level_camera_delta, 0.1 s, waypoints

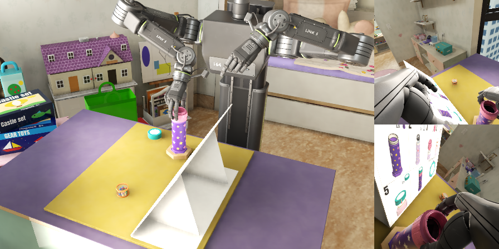R -28 686 1215, 1 100 0, -44 1 -90, 50, tips 12 8 105, 20 71 105, 4 70 105, -9 34 48, -18 35 43. L 132 481 1134, -41 87 29, 57 -1 82, 38, tips 12 -5 105, 13 -74 105, 5 -37 62, -9 -34 55, -19 -33 49. Base. Camera 868, 0 52 86, 100 0 0

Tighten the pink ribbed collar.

R500501501500530501486t503531494i498483498m500485496r500500500l501499500 L499500500499499501501t500501500i500500500m500500500r500500500l500500500 B500499500
